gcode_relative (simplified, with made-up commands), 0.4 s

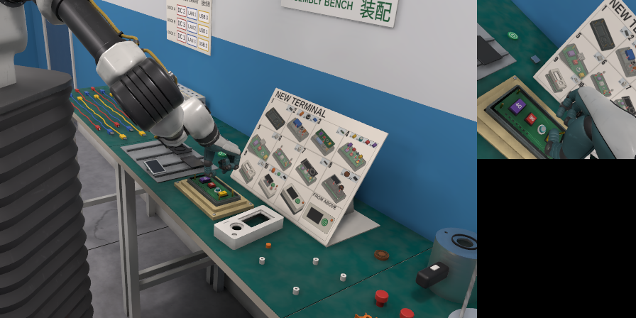R 274 -462 73, -1 0 -100, 87 -49 -1, 11, tips 18 29 107, 17 66 110, 6 43 74, -10 41 64, -21 39 58. Base. Camera -791 -803 625, 88 24 -41, 29 -96 5

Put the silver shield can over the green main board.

G91 G1 X0.0 Y0.0 Z0.0 A0.0 B0.0 C0.0 S68.1
M100 (thumb) -1.5 -36.6 11.7
M100 (index) -1.2 33.0 9.9
M100 (ring) 0.0 -1.0 0.8
M100 (little) -0.5 -0.1 1.2
